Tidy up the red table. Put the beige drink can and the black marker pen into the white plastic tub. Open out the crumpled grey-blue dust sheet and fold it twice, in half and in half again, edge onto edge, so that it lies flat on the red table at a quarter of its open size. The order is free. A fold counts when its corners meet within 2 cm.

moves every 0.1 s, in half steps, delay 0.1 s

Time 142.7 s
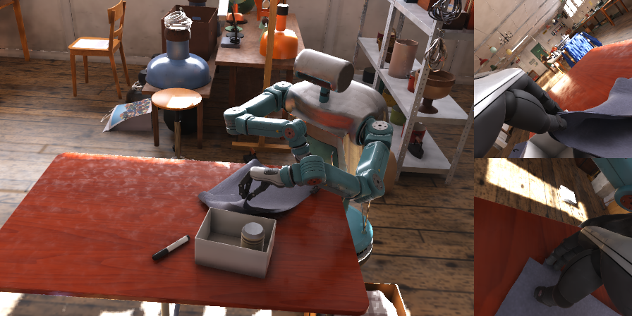C531 R574729588490599508576513436040t515519624i521573626m504574625e506693643 L514693521455589509587546483000t514464626i520449626m505449625e610696541

Ri500502500 L481484495501494506500
L485488496
Rm499500500
hold
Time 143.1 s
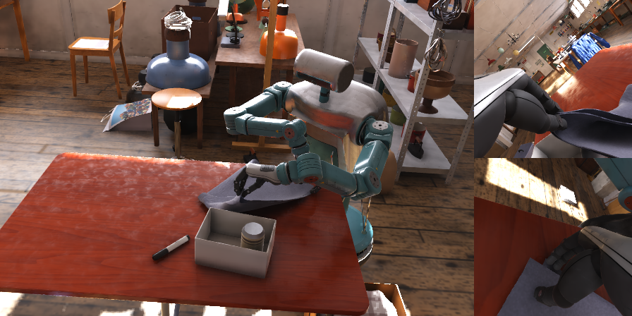C531 R574729588490599508576513436040t515519624i521573625m505575625e506693643 L510690520451587508586549486000t515464626i520449626m505449625e607694542

Ri500502500
Ri501503500m500499500
hold
Ri501503501
hold
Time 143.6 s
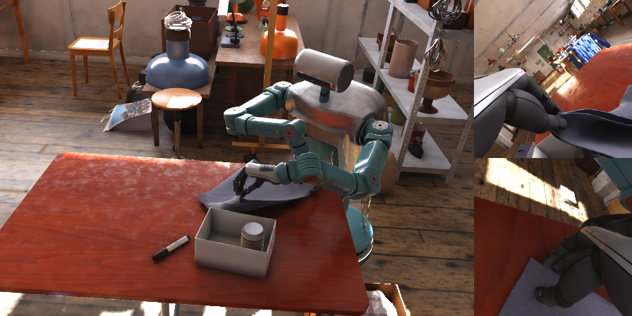C531 R574729588490599508575513436040t515519624i521574625m504575625e506693643 L510690520451587508586550486000t515464626i520449626m505449625e607694542

hold
L498496498518488497500
L495494495535474492500
L493492493547468488500
L493494493553464487500
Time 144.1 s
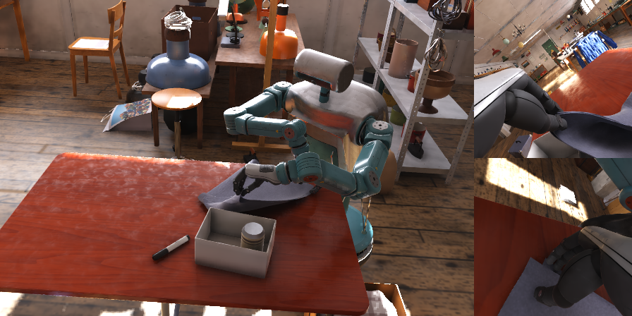C531 R574729588490599508575513436040t515519624i521574625m504574625e506693643 L510690520453587515588548500000t515464626i520449626m505449625e607694542

L493494493556460485500
Ri500504500 L495494495558458484500
L493492495563458486500e498482500
L493494493564456485500
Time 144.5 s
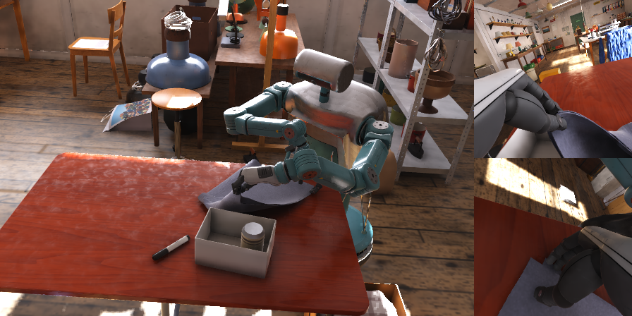C531 R574729588490599508575513436040t515519624i521574625m504574625e506693643 L508688520455582536586530540000t514464626i520449626m505449625e606691543

Rm500501500 L495492493566452485500
L495494495566452483500
Ri500503501 L495494495564452485500
L495494497564454485500
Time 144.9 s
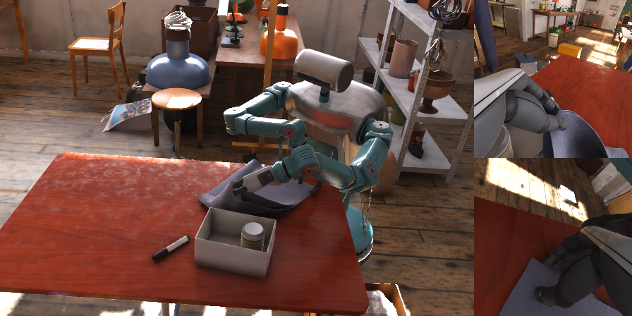C531 R574729588490599508575513436040t515519624i521574625m504574625e506693643 L507686519448565556568493573000t514464626i520449626m505449625e604687543

L495496497563454486500
L496496499561456486500
L496494499559458486500
L498494498555460489500
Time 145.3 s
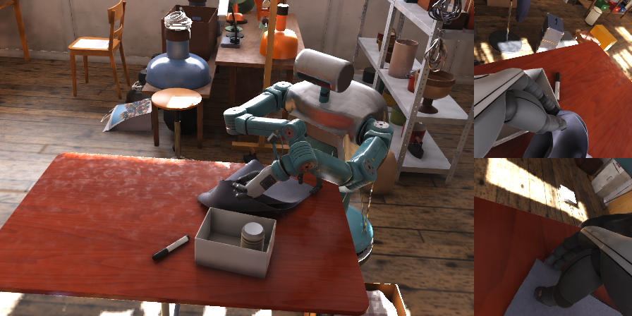C531 R574729588490599508575513436041t515519624i521574625m504575625e506693643 L505684519434544561540451578000t514464626i520449626m505449625e602685544

L496496501549462490500
L498496500541468491500
L498498500525482494500
hold
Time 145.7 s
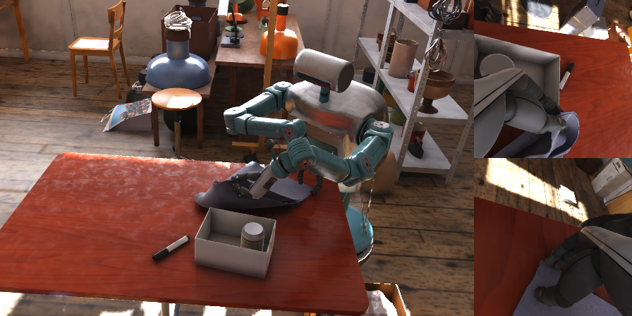C531 R574729588490599508575513436041t515519624i521574625m504575625e506693643 L504682519421529555515423562000t514464626i520449626m505449625e600683546

Ri500504500
L500500498500500500500
hold
Ri500504501 L500500500
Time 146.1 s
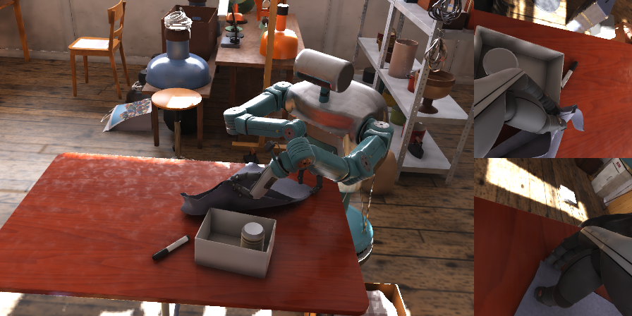C531 R574729588490599508575513436041t515519624i521574625m504575625e506693643 L504682519420527554513421559000t514464626i520449626m505449625e599682546

hold
hold
hold
hold
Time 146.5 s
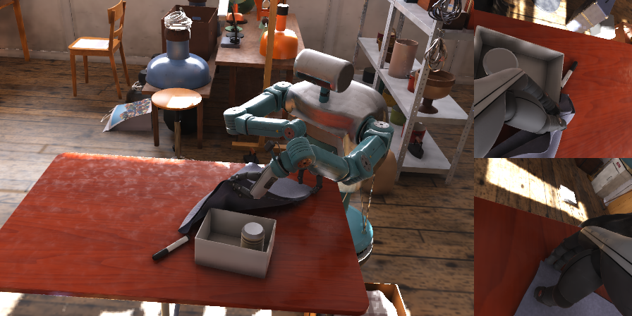C531 R574729588490599508575513436041t515519624i521574626m504575625e506693643 L504682519420527554513421560000t514464626i520449626m505449625e600682546

hold
hold
hold
hold
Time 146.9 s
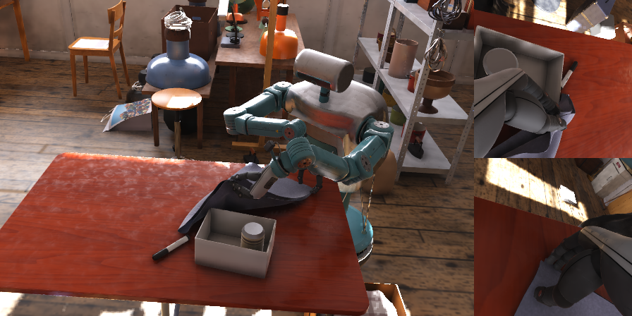C531 R574729588490599508575513436041t515519624i521574626m504575625e506693643 L504682519420527554513421560000t514464626i520449626m505449625e600682546

hold
hold
hold
hold
hold
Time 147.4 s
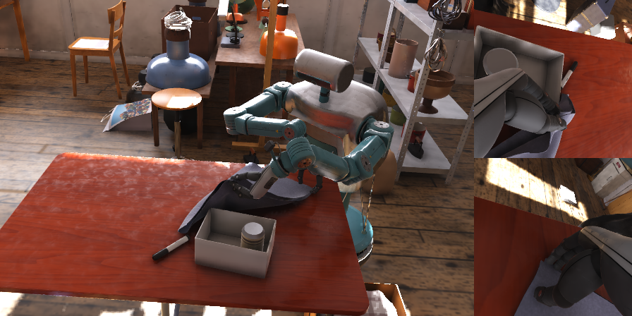C531 R574729588490599508575513436041t515519624i521574626m504575625e506693643 L504682519420527554513421560000t514464626i520449626m505449625e600682546

Ri501504500
Rt500498500i501506500m500502500
R500488500t500495500i501510500m500505500
R500466502i500511500
R500446500i500504500
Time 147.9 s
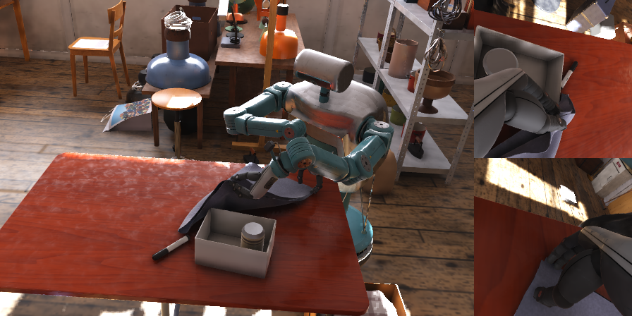C531 R574728588490599509575514436046t515517624i522579625m504577625e506693643 L504682519420527554513421559000t514464626i520449626m505449625e600682546

R498436500i499498500
R483434507498504498500i500496500
R464438514495510495500i500496500
R433448525492518491500i500498500 L498496502
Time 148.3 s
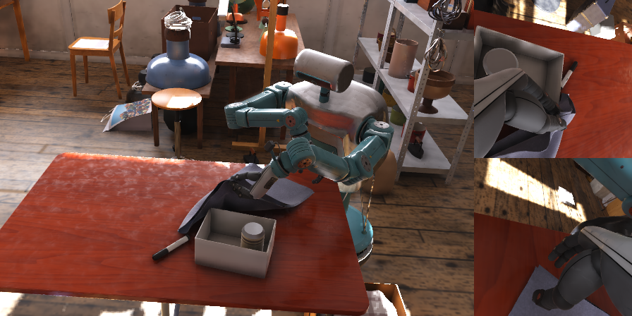C531 R573716588490599508575513435052t515514624i521581625m504580625e506686643 L504682519420527554513421559000t514464626i520449626m505449625e599682546

R412462531490524489500e431498576 L497492505
R401470536490526489500 L495488505
R399470539488526490500 L497488505
R399470537486526490500 L499488504
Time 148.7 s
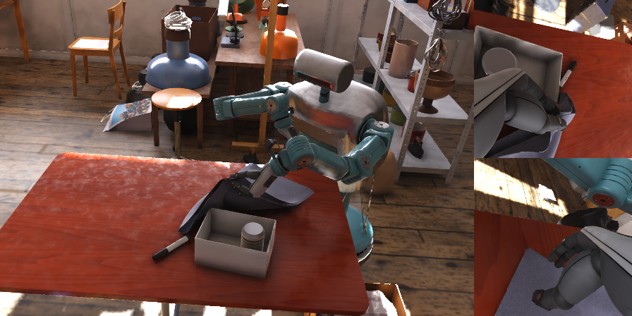C531 R556707594498600502564503423051t515514624i521580625m504580625e493685657 L504681519420527554513421559000t514464626i520449626m505449625e599681546

R399470537486526490500 L497488507
R399474537486526490500 L495488507
R397476537487528492500 L497488505
R396480535485528492500 L497488505
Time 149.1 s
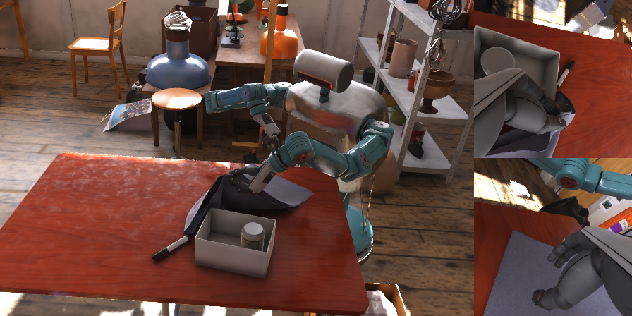C531 R535700602505599491548490413051t515514624i521580625m504580625e484689678 L503678521420527554513421559000t514464626i520449626m505449625e598680547

R398484533483528493500e486514604 L497488505
R396488533481528493500
R394490533481528495500
R396490533481528495500 L500500500
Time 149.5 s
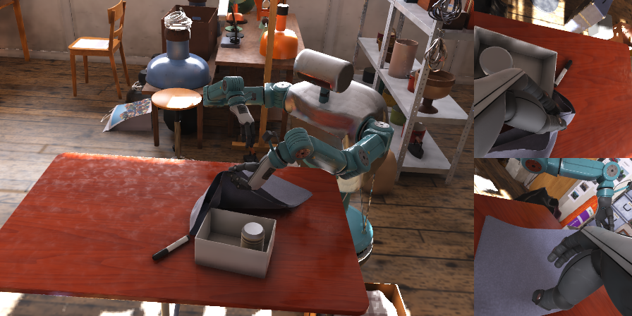C531 R513697609507597477528476407051t515514624i521580625m504580625e481693700 L502676521420527554513421560000t514464626i520449626m505449625e597678548

R396490533481528497500
R396492533479528497500
R398492531480526499500
R415492526484522501500
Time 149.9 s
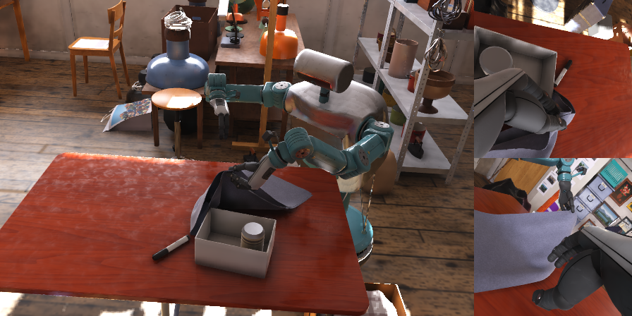C531 R491694616504592462508462408051t515514624i521580625m504580625e483696718 L502676522420527554513421559000t514464626i520449626m505449625e597678548

R436494519488518500500
R463498510
R487500504498504500500 L500500500
hold
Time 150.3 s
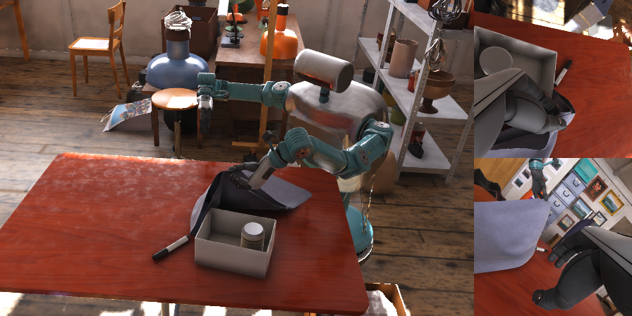C531 R477693620499588453497453412051t515514624i521580625m504580625e486696726 L502676522420527554513421560000t514464626i520449626m505449625e597678548

hold
hold
hold
L494504511492502499500
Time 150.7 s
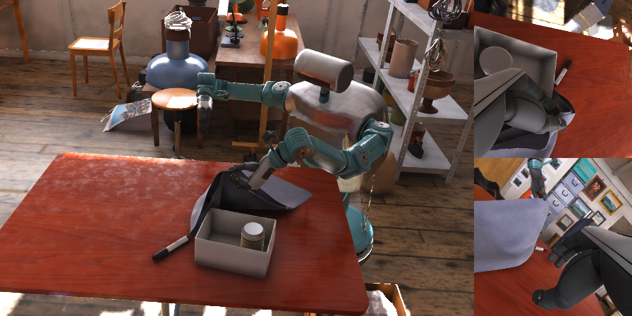C531 R477693620498588453496453412051t515514624i521580625m504580625e486696726 L502676522420527554513421559000t514464626i520449626m505449625e597678548

L488508524484504499500e509512494
L482512537473508498500
L481514544467510499500
L478516550465512500500
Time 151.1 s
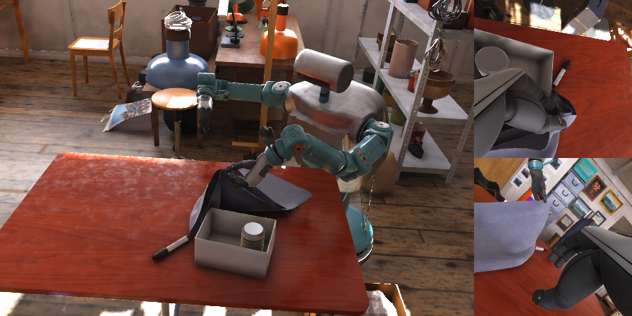C531 R477693620498588453496453412051t515514624i521580625m504580625e486696726 L500678526422534553514428568000t514464626i520449626m505449625e598680547

L478516550465512498500
L480514552465512498500
L484514553465512498500
L489512557465512500500
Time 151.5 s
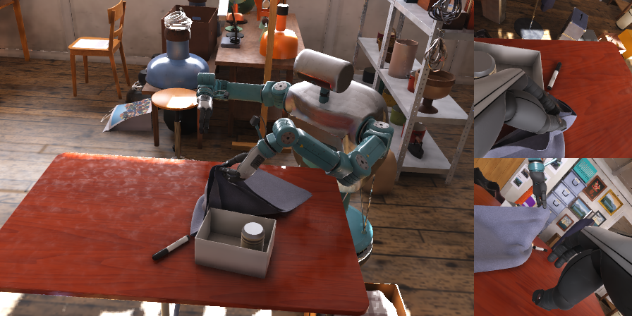C531 R477693620498588453496453412051t515514624i521580625m504580625e486696726 L496682537427548549520447582000t514464626i520449626m505449625e598684547

L493508558465512500500
L500506561467512499500
L504504562468514501500e508500497
L510502563468516501500e509498494
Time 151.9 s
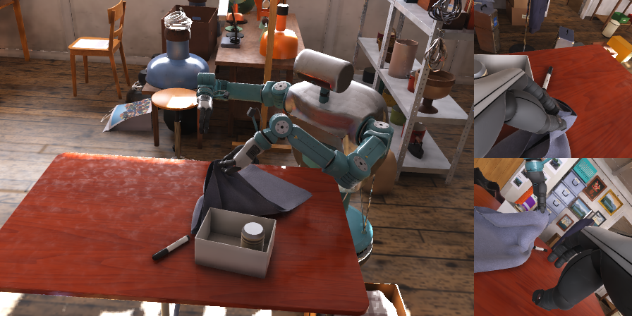C531 R477693620498588453496453412051t515514624i521580625m504580625e486696726 L495684549431560541527469591000t514464626i520449626m505449625e598685547

Re501494504 L516498562470514503500e509496494
L522494559470514503500
L529486556470516503500
L536482549472518503500
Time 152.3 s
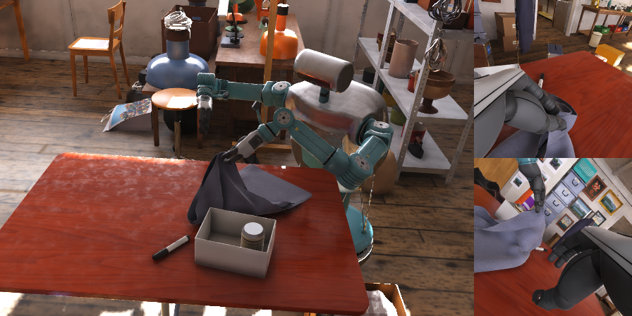C531 R477693620498588453496453412051t515514624i521580625m504580625e486695726 L498684561434567533537491592000t514464626i520449626m505449625e600685545

L543478538477518506500
L547470527483520507500
L551464516487520506500
L552464508489518508500e549488480
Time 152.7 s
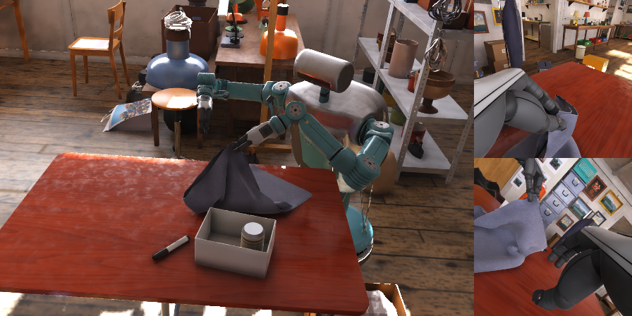C531 R477693620498588453496453412051t515514624i521580625m504580625e486695726 L507679570435570530549509587000t514464626i520449626m505449625e605684543

L552464506489518508500
L552464506491518506500
L552462506491518506500
L547466504491516506500
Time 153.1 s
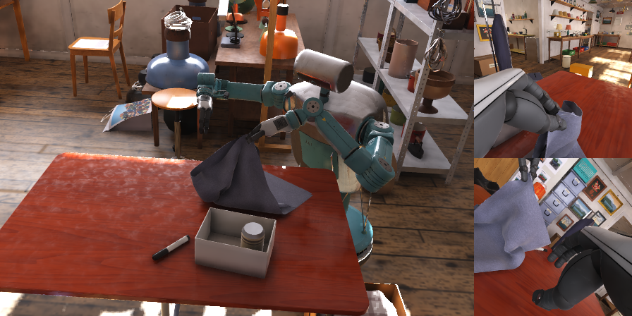C531 R477693620498588453496453412051t515514624i521580625m504580625e486696726 L518672571435569532559519578000t514464626i520449626m505449625e615682539

L539472504491512506500
L523484502
L508494501
L500500500500502500500
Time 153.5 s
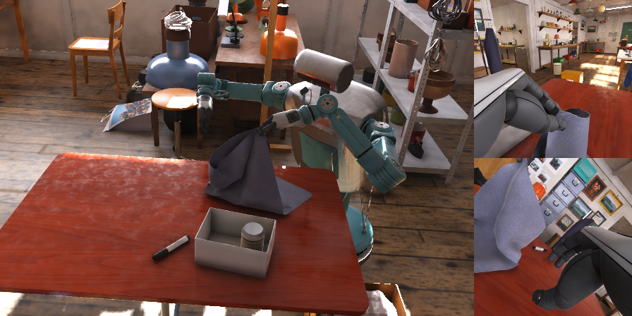C531 R477693620498588453496453412051t515514624i521580625m504580625e486696726 L526666572435568534565526572000t514464626i520449626m505449625e622681537

hold
hold
L500500500
hold
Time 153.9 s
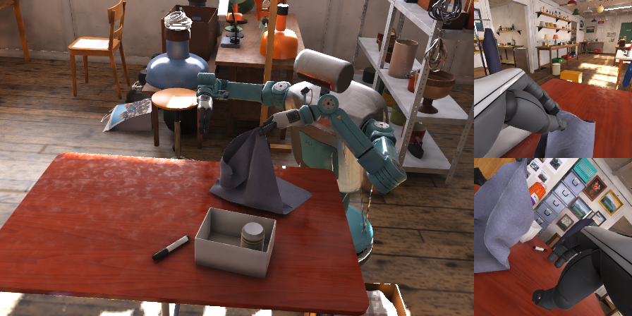C531 R477693620498588453496453412051t515514624i521580625m504580625e486696726 L526666572436568534565526571000t514464626i520449626m505449625e623681537

hold
hold
hold
hold
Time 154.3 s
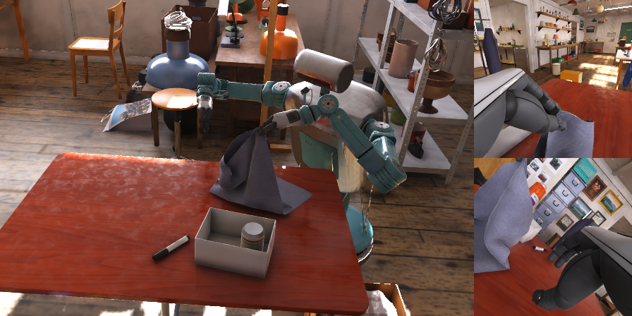C531 R477693620498588453496453412051t515514624i521580625m504580625e486696726 L526666572436568534565526571000t514464626i520449626m505449625e623681537

hold
hold
hold
hold
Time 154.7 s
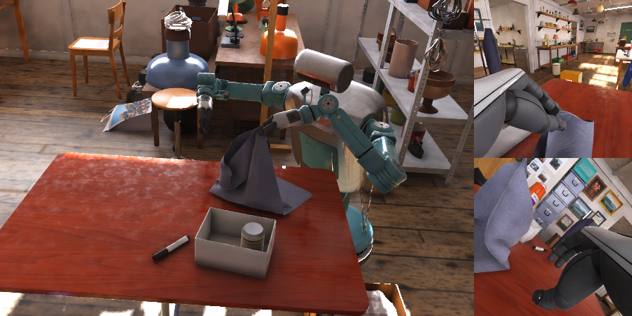C531 R477693620498588453496453412051t515514624i521580625m504580625e486696726 L526666572436568534565526571000t514464626i520449626m505449625e623681537

hold
hold
hold
hold
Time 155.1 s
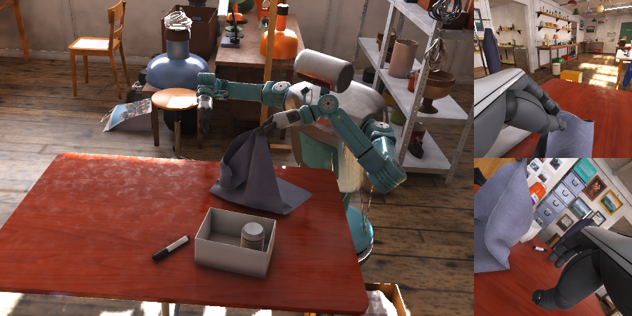C531 R477693620498588453496453412051t515514624i521580625m504580625e486696726 L526666572436568534565526571000t514464626i520449626m505449625e623681537

hold
hold
R503492483502492502500t500502500i500498500m500498500
R506482463506484501500t500505500i500495500m500495500
R511474443512474500500i500495500
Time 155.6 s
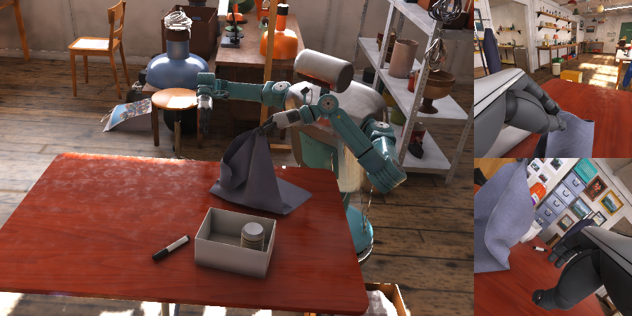C531 R477693619499589454498454411050t515514624i521579625m504579625e485696724 L526666572436568534565526571000t514464626i520449626m505449625e623681537

R515470433514468502500t500504500i500495500m500495500
R518466426514466502500t500503500
R520468426515466504500t500501500m500499500
R524472425515466506500t500505500i500496500m500499500
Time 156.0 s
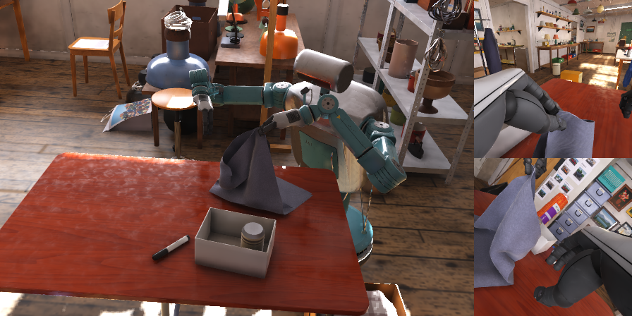C531 R480687606508593463518462409039t515519624i521573625m504573625e481693702 L526666572436568534565526571000t514464626i520449626m505449625e623681537

R532476424513466506500t500499500i500499500m500501500
R538484425513468506500t500504500i500497500m500498500
R543490428511470506500t500500501i500502500m500499500
R544498434509474507500
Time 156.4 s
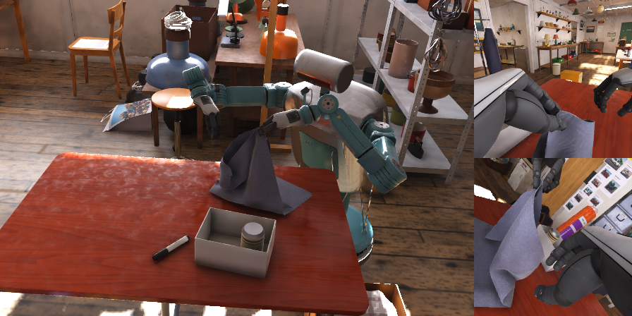C531 R486682590512596476542473413036t515521624i521571625m504573625e484683677 L526666572436568534565526571000t514464626i520449626m505449625e623681537

R545500440507476507500t500499500i500502500
R538502449507480507500
R532502458507484505500
R518500477
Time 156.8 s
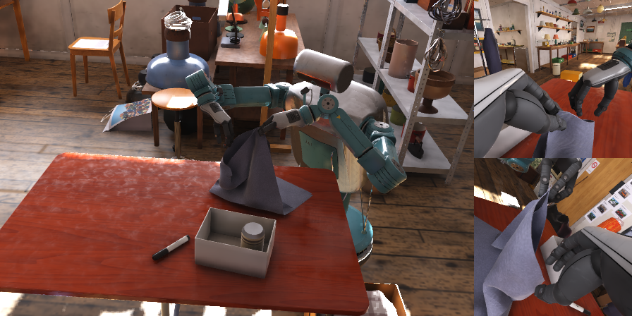C531 R496682578511598485558481421036t515522624i521572625m504572625e493676659 L526666572436568534565526571000t514464626i520449626m505449625e623681537

hold
hold
hold
hold
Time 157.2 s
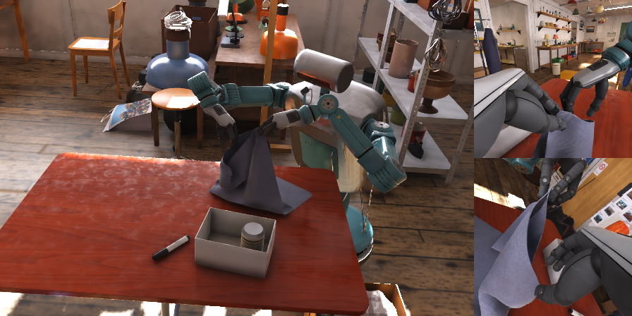C531 R498682575511599487561483423036t515521624i521572625m504572625e496674655 L526666572436568534565526571000t514464626i520449626m505449625e623681537

hold
R500518500e491508510
R498538498
R496548499
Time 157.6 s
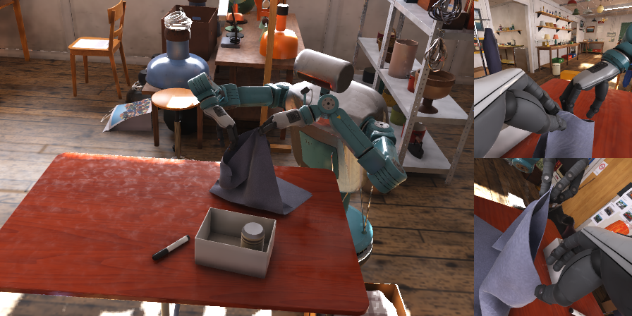C531 R498684575511599487561483423036t515521624i521572625m504572625e496674656 L526666572436568534565526571000t514464626i520449626m505449625e623681537

R498546498
R500542500
R498538500
R498534500
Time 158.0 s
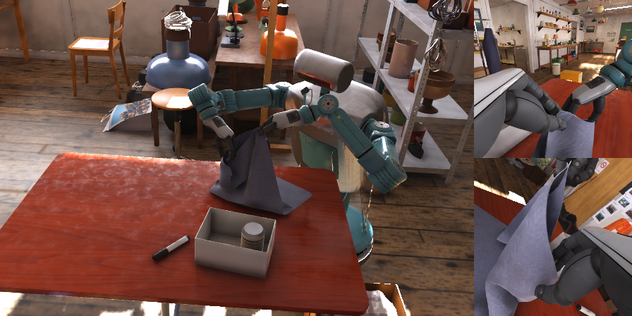C531 R497694575511598486561483423036t515521624i521572625m504572625e493681658 L526666572436568534565526571000t514464626i520449626m505449625e623681537

R500530500500498500500
R502518500
hold
hold
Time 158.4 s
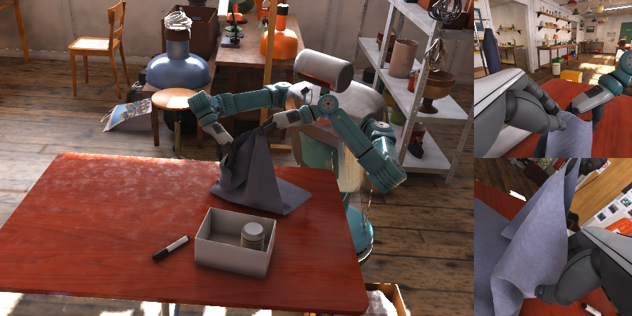C531 R497699575511598487562483423036t515521624i521572625m504572625e492685659 L526666572436568534565526571000t514464626i520449626m505449625e623681537

hold
Rt500503500i500496500m500497500
Rt500505500i500495500m500496500
Ri500495500m500496500
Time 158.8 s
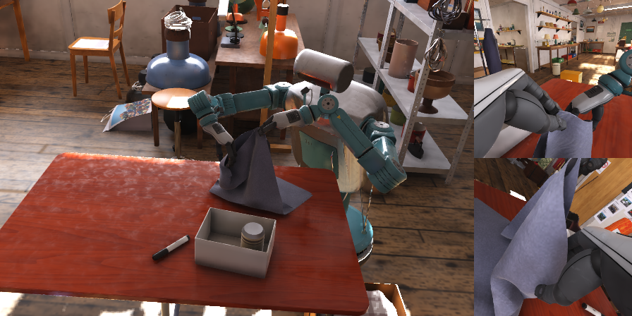C531 R497699575511598487562483423033t515523624i521570626m504570625e492685659 L526666572436568534565526571000t514464626i520449626m505449625e623681537

Rt500504500i500495500m500496500
Rt500504500i500495500m500496500
Rt500504500i500494500m500496500
Rt500504500i500494500m500495500
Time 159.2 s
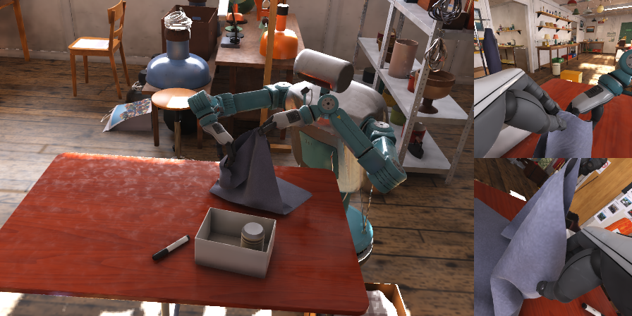C531 R497699575511598487562483423022t515528624i521564626m504565625e492685659 L526666572436568534565526571000t514464626i520449626m505449625e623681537

Rt500504500i500494500m500495500
Rt500504500i500494500m500495500
Rt500504500i500494500m500495500
Rt500504500i500494500m500495500
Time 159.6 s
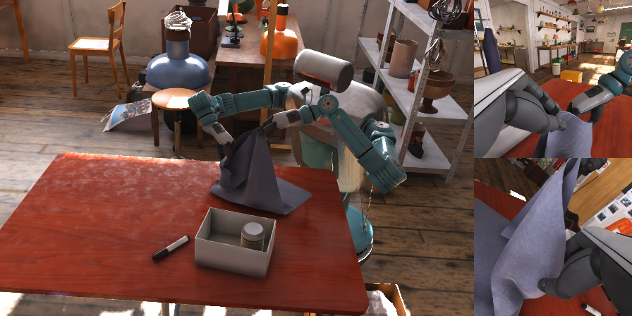C531 R497699575511598487562483423011t516533624i521557626m504559625e492685659 L526666572436568534565526571000t514464626i520449626m505449625e623681537

Rt500504500i500493499m500495500
Rt499505500i500493499m500495500
Rt500505500i500494499m500495500
Rt500506500m500495500
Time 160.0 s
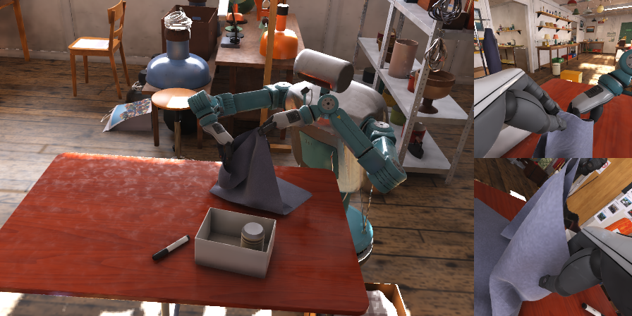C531 R497699575511598487562483423002t515536625i522551626m504554626e492685659 L526666572436568534565526571000t514464626i520449626m505449625e623681537

Rt500504499m500494499
Rt500507498m500498499
Rt500513496i499493497m500496497
Rt501518495i498490496m501495497
Rt501520494i498489496m501494497
